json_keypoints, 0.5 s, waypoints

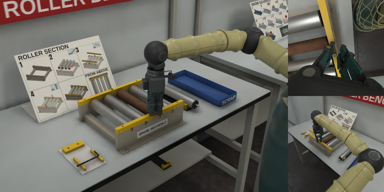R 551 291 118, 0 1 -100, -96 28 0, 19. Camera -442 853 783, 78 -41 -47, -46 -89 -1
{"arm": {"points": [550.7, 290.4, 237.8, 569.3, 285.8, 117.8, 532.2, 296.5, 117.8]}}

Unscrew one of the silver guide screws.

{"arm": {"points": [547.2, 292.5, 238.3, 562.5, 282.2, 118.2, 531.6, 303.9, 118.3]}}
